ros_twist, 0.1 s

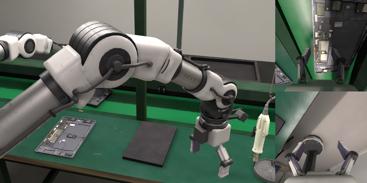R 680 -247 999, 0 0 -100, 0 -100 0, 96. L 626 633 785, 8 6 -99, 82 56 10, 64. Camera 213 -701 1574, 43 76 -49, 86 -50 -2

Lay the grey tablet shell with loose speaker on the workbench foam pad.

right_twist: {linear: {x: 0.000, y: 0.000, z: 0.000}, angular: {x: 0.00, y: 0.00, z: 0.00}}
right_gripper: {position: 0.096}
left_twist: {linear: {x: -0.062, y: -0.070, z: 0.085}, angular: {x: -0.02, y: 0.03, z: -0.43}}
left_gripper: {position: 0.065}
